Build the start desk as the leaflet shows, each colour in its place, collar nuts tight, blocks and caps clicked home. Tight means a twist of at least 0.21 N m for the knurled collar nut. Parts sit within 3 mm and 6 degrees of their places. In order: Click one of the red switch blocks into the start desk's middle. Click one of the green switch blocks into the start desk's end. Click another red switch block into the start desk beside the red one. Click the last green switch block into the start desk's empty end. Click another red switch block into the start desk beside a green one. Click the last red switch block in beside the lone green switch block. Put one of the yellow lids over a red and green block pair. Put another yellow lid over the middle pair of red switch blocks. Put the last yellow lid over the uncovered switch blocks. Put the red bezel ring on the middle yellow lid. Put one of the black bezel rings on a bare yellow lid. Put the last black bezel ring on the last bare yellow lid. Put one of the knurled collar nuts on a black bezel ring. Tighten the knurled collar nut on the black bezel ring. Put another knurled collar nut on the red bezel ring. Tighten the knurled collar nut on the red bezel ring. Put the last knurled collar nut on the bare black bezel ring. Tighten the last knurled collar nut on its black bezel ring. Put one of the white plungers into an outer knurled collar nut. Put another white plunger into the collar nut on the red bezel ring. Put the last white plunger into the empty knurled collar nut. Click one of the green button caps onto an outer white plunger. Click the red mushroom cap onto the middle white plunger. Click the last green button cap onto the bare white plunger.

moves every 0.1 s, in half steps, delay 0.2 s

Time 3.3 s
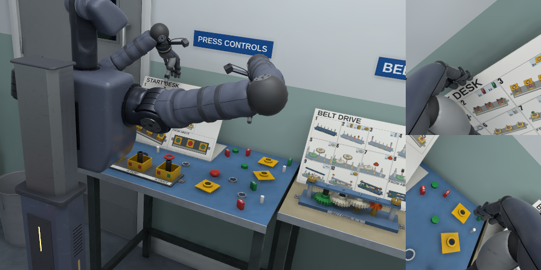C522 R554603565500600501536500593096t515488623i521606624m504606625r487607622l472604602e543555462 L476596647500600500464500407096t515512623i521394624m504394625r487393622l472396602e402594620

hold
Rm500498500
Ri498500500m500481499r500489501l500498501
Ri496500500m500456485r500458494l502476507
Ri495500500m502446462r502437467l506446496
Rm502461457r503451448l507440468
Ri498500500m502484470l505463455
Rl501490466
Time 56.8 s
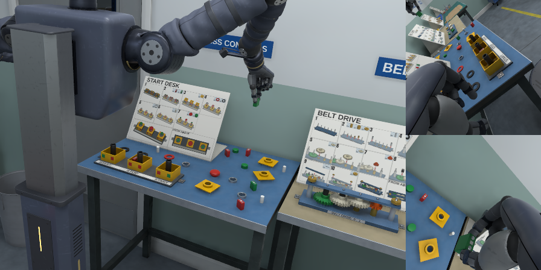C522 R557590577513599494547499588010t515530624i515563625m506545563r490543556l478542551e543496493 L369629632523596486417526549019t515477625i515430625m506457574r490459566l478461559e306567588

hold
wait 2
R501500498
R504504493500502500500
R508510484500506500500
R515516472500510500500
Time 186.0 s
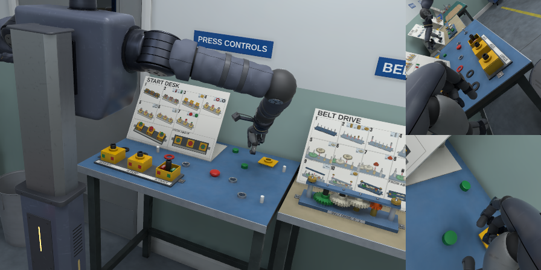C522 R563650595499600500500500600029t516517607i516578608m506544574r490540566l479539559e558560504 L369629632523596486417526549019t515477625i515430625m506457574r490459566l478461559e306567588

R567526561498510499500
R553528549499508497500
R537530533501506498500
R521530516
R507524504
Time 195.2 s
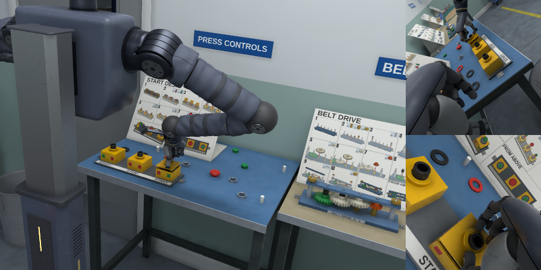C522 R483659567500600501503499600019t517523607i517568608m506545563r490542556l478542551e549584505 L370629632523596486417526549019t515477625i515430625m506457574r490459566l478461559e306567588

hold
hold
hold
hold
Rt500506498i501493498
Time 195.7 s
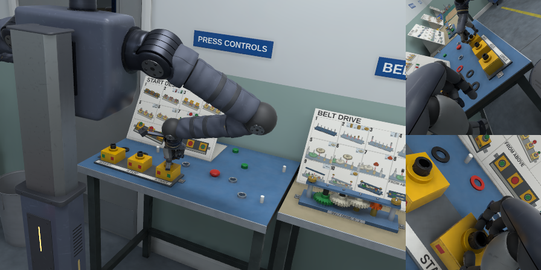C522 R483660567500600501503499600019t517523607i517568608m506545563r490542556l478542551e549585505 L369629632523596486417526549019t515477625i515430625m506457574r490459566l478461559e306567588

Rt499500500i500499500
R499496502t500498500i500501500
R499488502t500497500i500503500
R499474502t500496500i500504499
R500462504t497493501i499508500m500499503r500499502l500499501
R499462520500502500500t499496500i499507500m500499507r501497503l501498505e504486518
R498466542500504500500i499504500m500498507r500498506l501499504
R497478566498506499500m500500506r500499504l501498504
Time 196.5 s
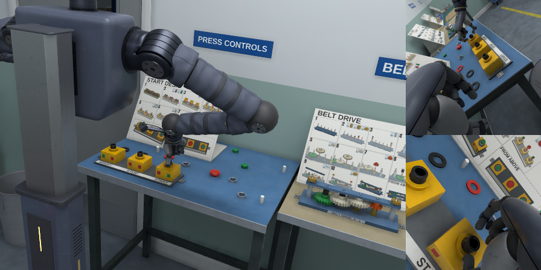C522 R483655568500600501503499600027t516517608i517574608m506545563r490542556l478541551e550583505 L369629632523596486417526549019t515477625i515430625m506457574r490459566l478461559e306567588

R497490587497508501500m500500505r500500503l500499504
R494500596499510502500r500500502l500500504
R492506596500510500500r500500502e472516574
R493514589500508500500r500500502
R495522581500506500500r500500502
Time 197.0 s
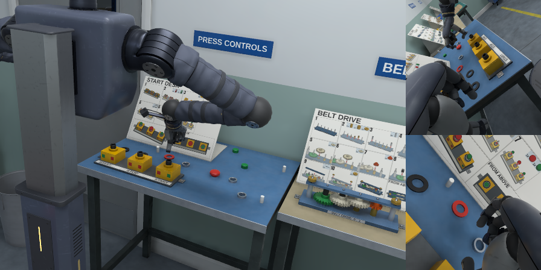C522 R482650587500600500510500600030t516516607i516578608m506543573r490540563l478539558e547585520 L369629632523596486417526549019t515477625i515430625m506457574r490459566l478461559e306567588

R496534563501504498500r500500502
R499542545503504499500
R499546527
R499544515e484514512
R499538506
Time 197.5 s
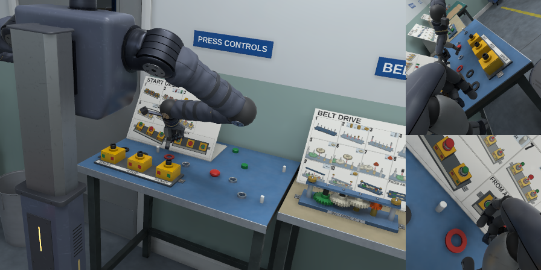C522 R480658607500600500515500599030t516516607i516578608m506543574r490540566l478539559e538590533 L369629632523596486417526549019t515477625i515430625m506457574r490459566l478461559e306567588

R501526503
R501514498
R501504498
hold
hold
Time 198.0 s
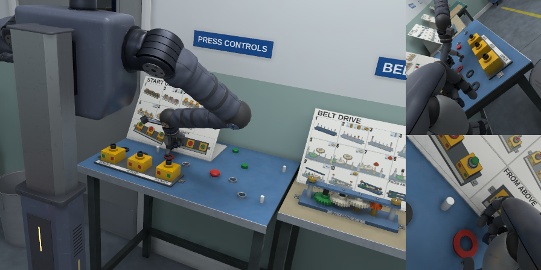C522 R480667609500600501516499599030t516516607i516578608m506543574r490540566l478540559e535593535 L369629632523596486417526549019t515477625i515430625m506457574r490459566l478461559e306567588

R502504501
R502510501
R501514503
R501516503
R502516501
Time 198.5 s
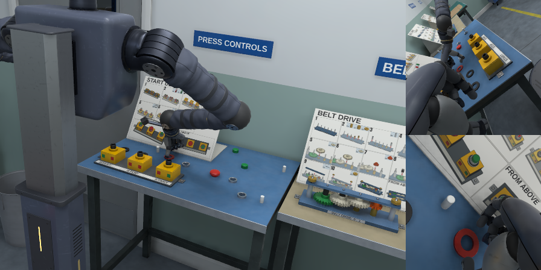C522 R480668610500600501516499599030t516516607i516578608m506543574r490540566l478539559e535594535 L369629632523596486417526549019t515477625i515430625m506457574r490459566l478461559e306567588

R500512500
R500510500
R500508500
hold
hold
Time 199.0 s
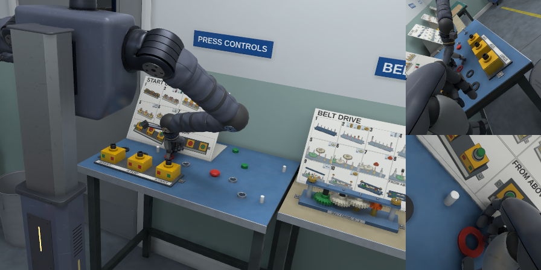C522 R481672610500600501516499599030t516516607i516578608m506543574r490540566l478540559e534595535 L369629632523596486417526549019t515477625i515430625m506457574r490459566l478461559e306567588

hold
Rt500504499i501495500
hold
Rt501505499i501495500
Rt500504500i500495500
Rt500501500i500498500
Ri500498499
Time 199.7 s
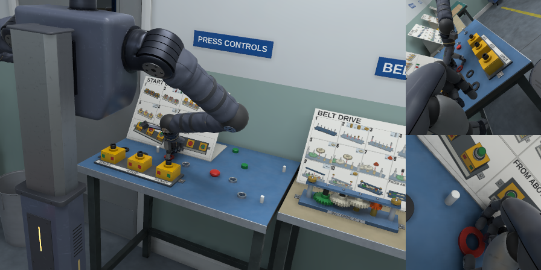C522 R481672610500600501516499599024t517520606i517573608m506543574r490540566l478540559e533596535 L369629632523596486417526549019t515477625i515430625m506457574r490459566l478461559e306567588

Rt500503499i501496498m500500497r500500497l501500498
hold
Rt500504499i501495499m500500497r500500497l501500497
Rm500500497r500500497
Rm500500497l500500498
Rm500500497r500500497l500500498
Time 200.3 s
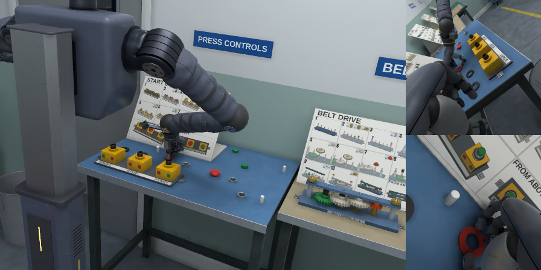C522 R481672610500600501516499599023t517520607i517572608m506544571r490540563l479540557e534595535 L369629632523596486417526549019t515477625i515430625m506457574r490459566l478461559e306567588

hold
R500500500m500500497r500501498l500501498
R502496501
R502490501
R502484501m500501499r500501499l500501499
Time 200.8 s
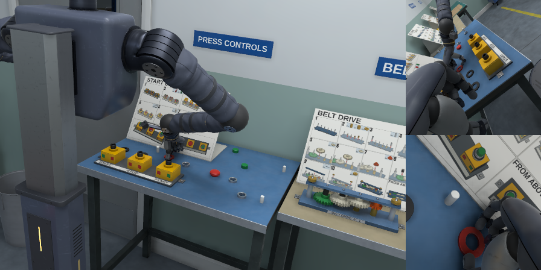C522 R481672610500600501516499599023t517520607i517572608m506544566r490540559l479540554e534595534 L369629632523596486417526549019t515477625i515430625m506457574r490459566l478461559e306567588

R500482500
R500482500
R500486500r499502499
hold
hold
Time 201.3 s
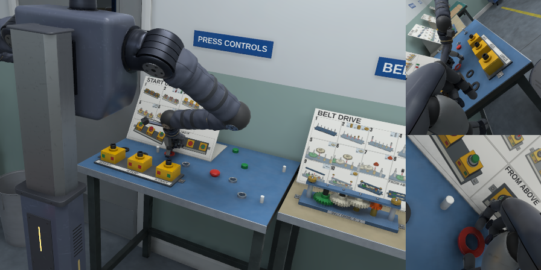C522 R481668610500600501516499599024t517520607i517572608m506545564r490541558l478541552e535594534 L369629632523596486417526549019t515477625i515430625m506457574r490459566l478461559e306567588

hold
R499486497
R497470494500498500500
R492456489e514478503
R488448484500496500500
R479450475498492499500
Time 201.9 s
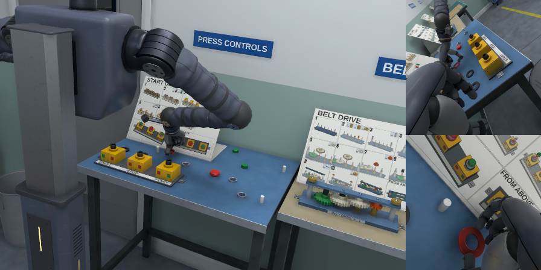C522 R481664609500600501515499599024t517520607i517572608m506545564r490543557l478542552e536593534 L369629632523596486417526549019t515477625i515430625m506457574r490459566l478461559e306567588

R470456466498490499500
R463464460499488502500
R458472455499488502500
R455482449500488500500
R453492448502486501500e495510497
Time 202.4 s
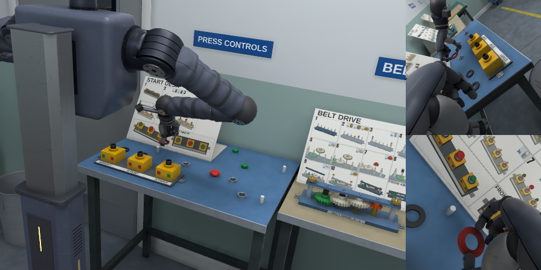C522 R474652602500600501508499600024t517520607i517572608m506545564r490543557l478542552e539589533 L369629632523596486417526549019t515477625i515430625m506457574r490459566l478461559e306567588

R455498449502488501500
R458498451502488501500
R459502453499490502500
R464506461499494502500
R473508470e488514498
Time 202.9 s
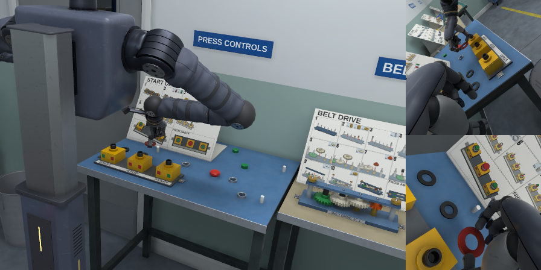C522 R462649588499600502496498600024t517520607i517572608m506545564r490543557l478542552e538592531 L369629632523596486417526549019t515477625i515430625m506457574r490459566l478461559e306567588

R483510480
R490514490
R493512496
R496506498500498500500
hold
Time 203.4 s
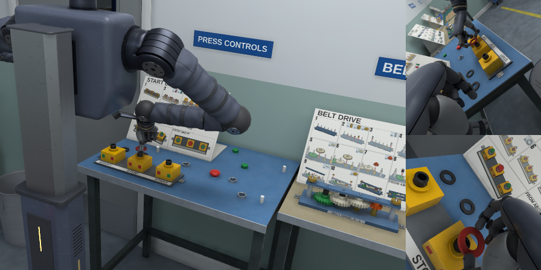C522 R455651581499600502493498600024t517520607i517572608m506545564r490543557l478542552e535596530 L369629632523596486417526549019t515477625i515430625m506457574r490459566l478461559e306567588

hold
R500502500
R500506500499500502500
R500508500
R502506501501500503500
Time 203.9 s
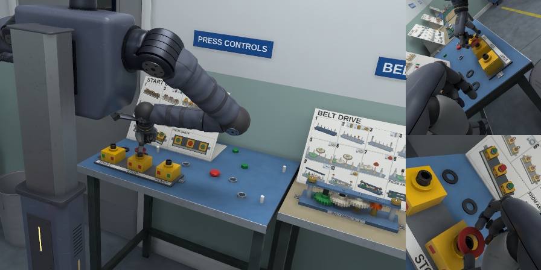C522 R455653580498600502492498600024t517520607i517572608m506545564r490543557l478542552e535597530 L369629632523596486417526549019t515477625i515430625m506457574r490459566l478461559e306567588

R500508500
R500510500
R500508500
R500508500
R500510500
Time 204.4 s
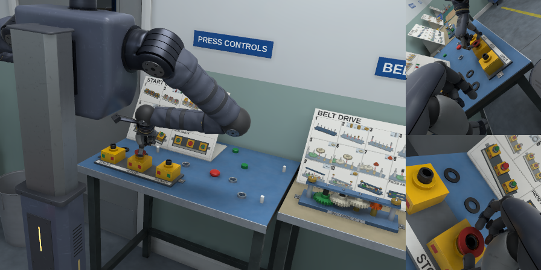C522 R455655580497600502492498600024t517520607i517572608m506545564r490543557l478542552e535597529 L369629632523596486417526549019t515477625i515430625m506457574r490459566l478461559e306567588

R500512500
R500512500
R500508500
R500504500
hold
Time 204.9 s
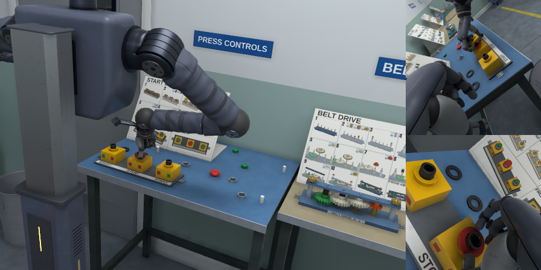C522 R455658581497600502492498600024t517520607i517572608m506545564r490543557l478542552e534598528 L369629632523596486417526549019t515477625i515430625m506457574r490459566l478461559e306567588

hold
Rt500502499i500497499
Rt500500501i500499500
Rt500498500i500502500
Rt499497500i500503500
Rt498496500i500505500
Rt500497500i500504500m500500502r500499501l500499501
Rm500499505r500498503l501498503
Ri499501499m500500506r500499503l500499503
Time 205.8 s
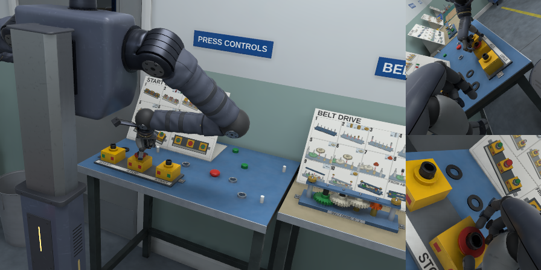C522 R455658581497600502492498600028t516517607i517576608m506545564r490543557l478542552e534598528 L369629632523596486417526549019t515477625i515430625m506457574r490459566l478461559e306567588

R500496500m500500506r501498504
R500490500m500500505r501498504l500500502
R498480504
R495468509498498499500r500501504l501499504e502486522
R486466526498492499500
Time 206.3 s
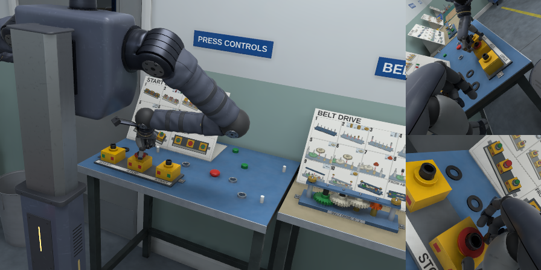C522 R455657581497600502492498600030t516516607i516578607m506544573r491540562l478540556e534598528 L369629632523596486417526549019t515477625i515430625m506457574r490459566l478461559e306567588

R475472550499486497500
R466484568500482496500
R458492579500478496500
R452498581499476497500e461482574
R450504582500476500500
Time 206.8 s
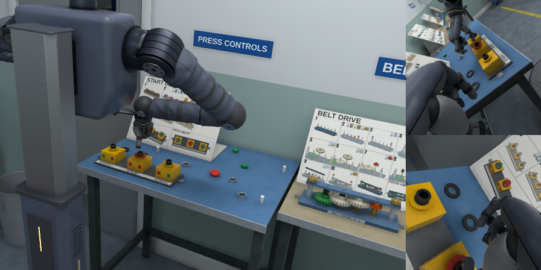C522 R449650591499600501483499599030t516516607i516578607m506544574r491540566l479539560e531595539 L369629632523596486417526549019t515477625i515430625m506457574r490459566l478461559e306567588

R452510578500478500500
R454516573502482501500
R462528559502486501500
R474542541e464506521
R485550524502498501500
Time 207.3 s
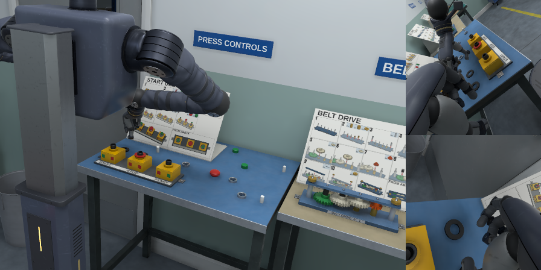C522 R436652613500600500463500593030t516516607i516578607m506544574r491540566l479539560e518591557 L369629632523596486417526549019t515477625i515430625m506457574r490459566l478461559e306567588

R494550511
R499542502
R502532501500500500500
R501520498
R501508498
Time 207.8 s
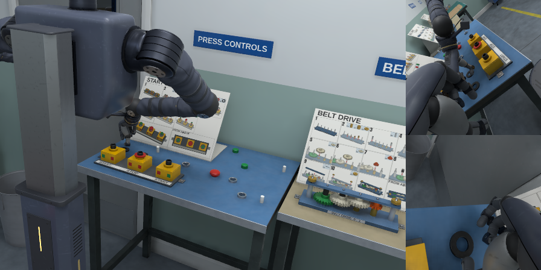C522 R432664619500600500460500591030t516516607i516578607m506544574r491540566l479539560e511595559 L369629632523596486417526549019t515477625i515430625m506457574r490459566l478461559e306567588

hold
hold
hold
R501504503
R500510504
R499514506
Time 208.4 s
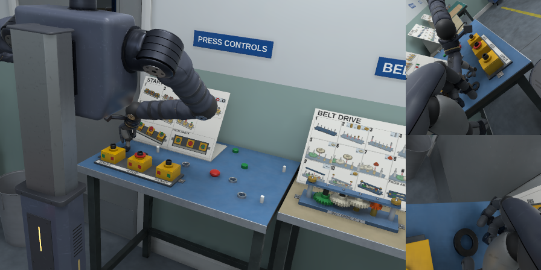C522 R432667619500600500459500591030t516516607i516578607m506544574r491540566l479539560e510596559 L369629632523596486417526549019t515477625i515430625m506457574r490459566l478461559e306567588

R499516506
R499516502
R500514500
R500510500
R501508498
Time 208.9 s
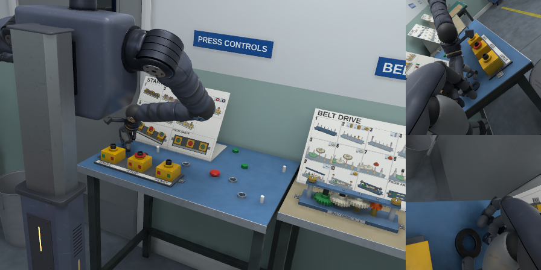C522 R432671620500600500459500591030t516516607i516578607m506544574r491540566l479539560e508597558 L369629632523596486417526549019t515477625i515430625m506457574r490459566l478461559e306567588

hold
R502502501
Rt499500500
hold
Rt500503499i501496500
Rt501505499i501495500
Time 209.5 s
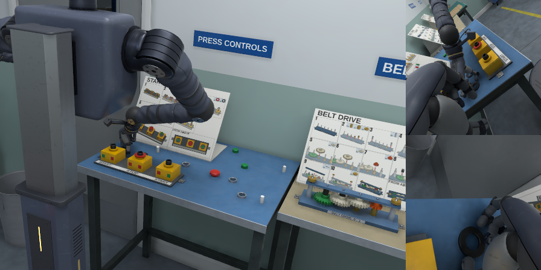C522 R432672620500600500459500591030t516516607i516578607m506544574r491540566l479539560e507598558 L369629632523596486417526549019t515477625i515430625m506457574r490459566l478461559e306567588

hold
Rt500504500i500495500
Rt500499500i499500500
Rt500501500i500498500m500500499r499500498l500500499
Rt500502499i500497499m500500497r499500497l500500497
Rt500503500i501496499r500500497
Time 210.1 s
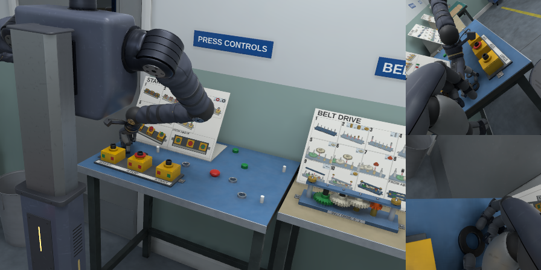C522 R432672620500600500459500591024t516520606i516573607m506544574r491540566l479539560e507598558 L369629632523596486417526549019t515477625i515430625m506457574r490459566l478461559e306567588

Rt500503500m500500497r500500497l501500497
Rm500500497r500500497
Rt500504499i500495499m500500497r500500497l501501498
Rm500500497r500500497l500500498
R500498500
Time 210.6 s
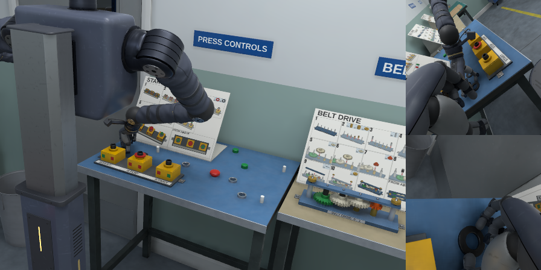C522 R432672620500600500459500591023t516520606i517573607m506544570r490540562l479539556e507598558 L369629632523596486417526549019t515477625i515430625m506457574r490459566l478461559e306567588

R500494500m500500497r500501498l500501498
R500486500
R500480500e510486507
R500480500r500501499
R500484500
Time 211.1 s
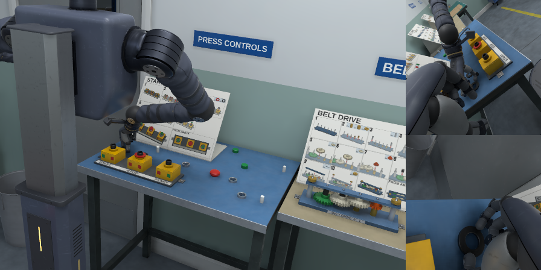C522 R432671620500600500459500591023t516520606i516573608m506544565r490541558l479541553e508598558 L369629632523596486417526549019t515477625i515430625m506457574r490459566l478461559e306567588

R500490500
hold
hold
R500486500
R501470498
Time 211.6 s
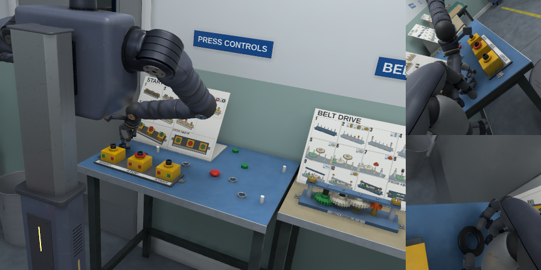C522 R432667620500600500459500591023t516520606i516573608m506544565r490542558l479541553e509596559 L369629632523596486417526549019t515477625i515430625m506457574r490459566l478461559e306567588

R501456494
R498448487
R495448479
R494452469501500503500e519484499
R489460456
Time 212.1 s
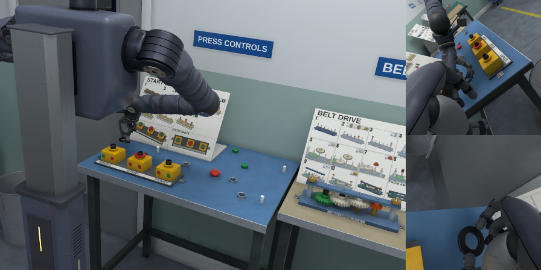C522 R432659619500600501459499591023t516520606i516573608m506544565r490542558l479541553e512593560 L369629632523596486417526549019t515477625i515430625m506457574r490459566l478461559e306567588

R489472444
R487486439
R486494441
R488502446
R490506451e501512489
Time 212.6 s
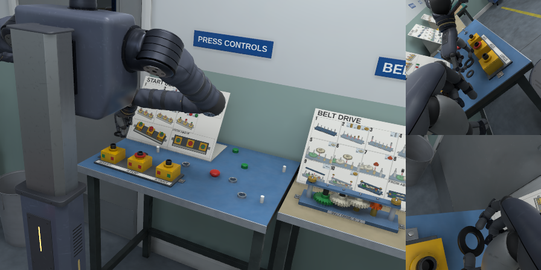C522 R429649606499600501460498591023t516520606i516573608m506544565r490542558l479541553e516592557 L369629632523596486417526549019t515477625i515430625m506457574r490459566l478461559e306567588

R492512464
R494514477
R497512485
R499510493
hold
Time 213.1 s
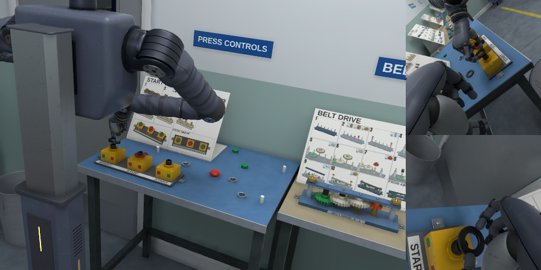C522 R427651595499600501460498591023t516520606i516573608m506544565r490542558l479541553e516596554 L369629632523596486417526549019t515477625i515430625m506457574r490459566l478461559e306567588

hold
hold
R501502498
hold
R499504497499500502500
R499506497
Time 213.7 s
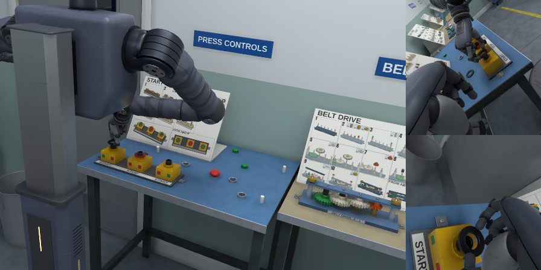C522 R427653594499600501459499591023t516520606i516573608m506544565r490542558l479541553e516597553 L369629632523596486417526549019t515477625i515430625m506457574r490459566l478461559e306567588

R501508498
R500510500
R500510500
R498508499
R498508499
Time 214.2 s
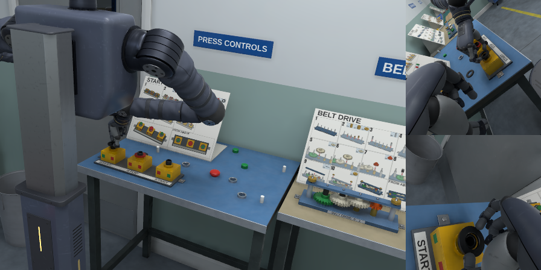C522 R426655594498600501460499591023t516520606i516573608m506544565r490542558l479541553e516598552 L369629632523596486417526549019t515477625i515430625m506457574r490459566l478461559e306567588

R500510500
R500510500
R500508500
hold
hold
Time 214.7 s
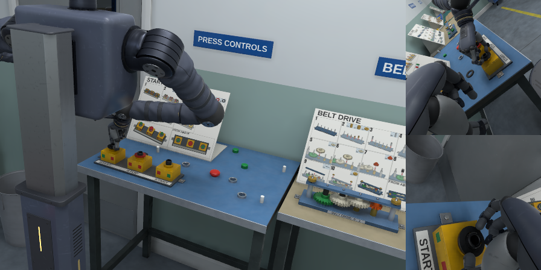C522 R426657594498600500459499591023t516520606i516573608m506544565r490542558l479541553e515599551 L369629632523596486417526549019t515477625i515430625m506457574r490459566l478461559e306567588

hold
Rt500502500i500497499
Rt500499500i500499500
Rt500498500i500502500
Rt499497500i499503500
Rt499496500i499505500m500500502r500500501l500500501
